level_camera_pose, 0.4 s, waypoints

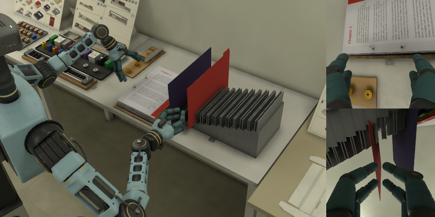R -10 1070 1138, 63 2 78, -78 -9 62, 6, tips 18 -12 131, 19 11 131, -19 11 131, -19 -12 131. L -219 1115 1508, 53 84 -15, -60 24 -77, 112, tips 19 66 131, 19 -66 131, -19 -66 131, -19 66 131. Base. Camera 1211, -5 67 74, 100 7 0
R497768535563502578422491562006t500500500i500500500m500500500r500500500 L445779627553584485440524423112t500500500i500500500m500500500r500500500 B500500500

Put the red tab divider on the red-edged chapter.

R507766540561500579421500561006
